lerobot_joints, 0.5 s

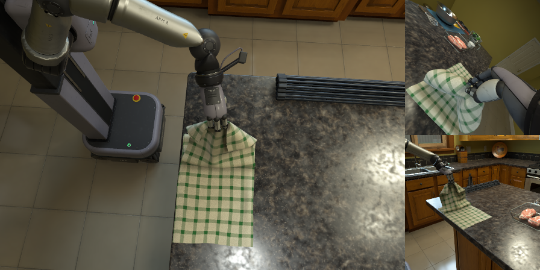R joints 152 3 -3 91 -57 -57 110, 548 -313 1096, 15 -15 -98, 13 -98 17, 0, tips 13 40 101, 19 50 106, 3 47 105, -11 41 103. Torso joints 758. Camera 519 -581 1767, -2 32 -95, 100 7 0
{"j1.pos": 152.3, "j2.pos": 3.3, "j3.pos": -3.1, "j4.pos": 90.6, "j5.pos": -56.8, "j6.pos": -57.3, "j7.pos": 110.4, "grip.pos": 0, "thumb_x.pos": 13.3, "thumb_y.pos": 39.6, "thumb_z.pos": 101.4, "index_x.pos": 19.1, "index_y.pos": 49.9, "index_z.pos": 106.4, "middle_x.pos": 2.6, "middle_y.pos": 47.5, "middle_z.pos": 105.3, "ring_x.pos": -10.8, "ring_y.pos": 41.0, "ring_z.pos": 102.5, "t1.pos": 758.3}

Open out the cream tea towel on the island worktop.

{"j1.pos": 151.5, "j2.pos": -10.6, "j3.pos": 6.5, "j4.pos": 94.9, "j5.pos": -54.0, "j6.pos": -59.3, "j7.pos": 123.3, "grip.pos": 0, "thumb_x.pos": 18.4, "thumb_y.pos": 69.2, "thumb_z.pos": 81.1, "index_x.pos": 15.5, "index_y.pos": 22.6, "index_z.pos": 92.2, "middle_x.pos": 4.1, "middle_y.pos": 34.9, "middle_z.pos": 99.0, "ring_x.pos": -10.7, "ring_y.pos": 41.3, "ring_z.pos": 102.3, "t1.pos": 757.6}
